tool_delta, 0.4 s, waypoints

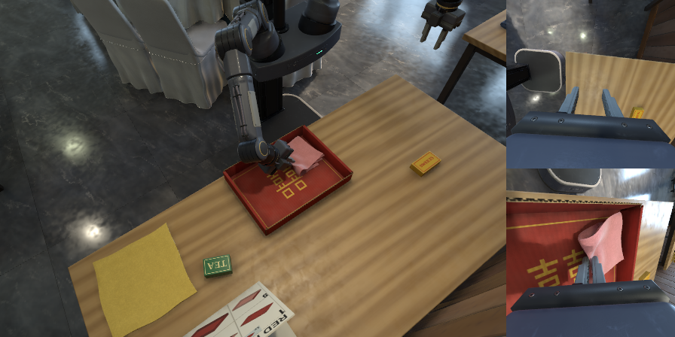R 57 891 608, 52 79 34, 66 -62 43, 6. L 554 689 942, 0 100 0, 57 0 -82, 44. Base. Camera 1706, -7 83 55, 100 8 0

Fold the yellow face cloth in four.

R500505495500500500519 L500500500500500500500 B500500500
